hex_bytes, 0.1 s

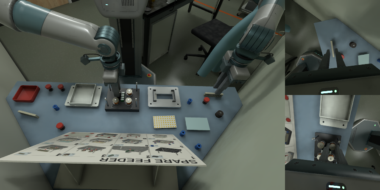R -103 530 378, 0 100 0, 1 0 100, 26. L 356 518 389, 0 100 0, -6 0 -100, 22. Base. Camera 578, 2 83 56, 100 -2 0

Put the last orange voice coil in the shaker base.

800800800800800800FFF800800800800800800D47800800800
